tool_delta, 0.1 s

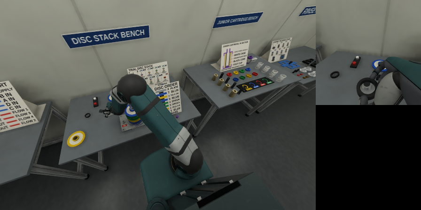R -407 686 465, -61 78 -13, -22 -1 98, 27, tips 17 18 107, 16 76 107, 6 45 63. Base. Camera 850, 0 79 62, 100 0 0

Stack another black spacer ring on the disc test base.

R489497443496499505485t500507498i501493498m500500500 B500500500
